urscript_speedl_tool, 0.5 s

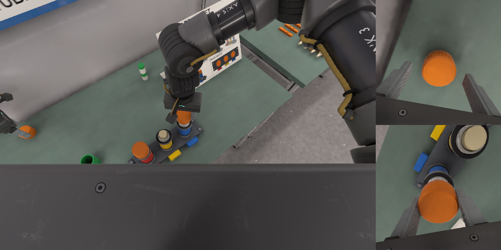R -14 546 286, 0 100 0, -99 0 12, 53. L -711 672 285, -1 100 0, 80 0 -60, 80. Base. Camera 719, 0 91 41, 100 0 0

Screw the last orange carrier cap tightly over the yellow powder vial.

speedl(in_tool([0.000, 0.001, 0.039, 0.00, 0.00, 0.00]), a=5) # right
rq_move(154) # right
speedl(in_tool([-0.001, 0.001, 0.046, 0.00, 0.00, 0.00]), a=5) # left
rq_move(162) # left
set_base([0.000, 0.000, 0.000])
